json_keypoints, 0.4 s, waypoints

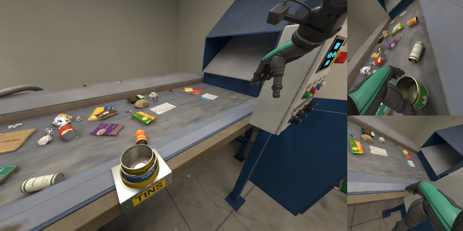R 536 -263 390, 0 0 -100, 100 0 0, 96, tips 15 -12 123, 21 106 124, 4 106 125, -13 107 122, -28 104 102. L 279 719 87, 0 0 -100, -91 41 0, 96, tips 15 11 123, 21 -106 124, 4 -107 125, -13 -106 121, -28 -104 102. Base. Camera 145 6 502, 87 6 -50, 6 -100 -1
{"right": {"points": [536.0, -262.5, 509.6, 477.9, -262.6, 389.7, 593.9, -262.6, 389.6], "thumb": [14.9, -12.0, 123.1], "index": [21.1, 105.6, 124.2], "middle": [3.9, 106.2, 125.3], "ring": [-12.5, 106.7, 121.6], "little": [-28.2, 104.4, 102.2]}, "left": {"points": [278.6, 719.0, 206.7, 226.1, 743.3, 86.6, 331.7, 695.2, 86.8], "thumb": [15.3, 10.7, 123.4], "index": [20.8, -105.7, 124.1], "middle": [3.8, -107.3, 124.6], "ring": [-12.6, -105.9, 121.4], "little": [-28.4, -103.7, 102.5]}, "base": [0.0, 0.0, 0.000]}

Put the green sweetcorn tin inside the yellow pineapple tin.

{"right": {"points": [535.7, -263.1, 509.4, 477.6, -263.1, 389.4, 593.6, -263.1, 389.4]}, "left": {"points": [278.6, 719.0, 201.3, 226.6, 743.1, 81.2, 331.5, 695.6, 81.5], "thumb": [15.4, 10.6, 123.0], "index": [21.5, -104.5, 124.6], "middle": [3.8, -105.8, 125.0], "ring": [-12.7, -105.5, 121.4], "little": [-28.3, -103.9, 103.2]}, "base": [-0.1, 0.1, -0.001]}
